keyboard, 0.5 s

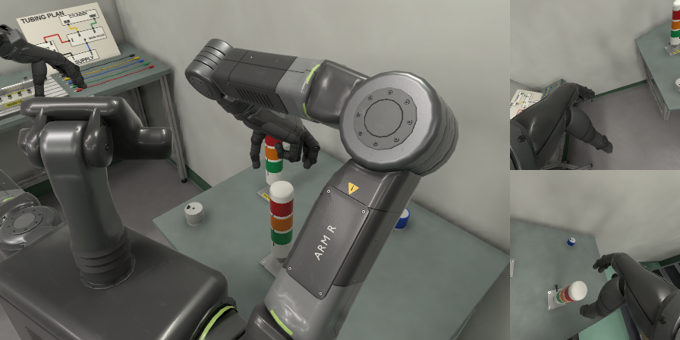R 32 413 546, 0 100 0, 100 0 3, 80, tips 15 -1 124, 24 94 125, 6 94 125, -10 40 66, -21 40 59. L -490 373 799, 0 100 0, -50 0 -86, 96, tips 15 12 123, 21 -106 124, 4 -106 125, -13 -107 122, -28 -104 102. Base. Camera 732, -3 62 78, 100 5 0

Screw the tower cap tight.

esc
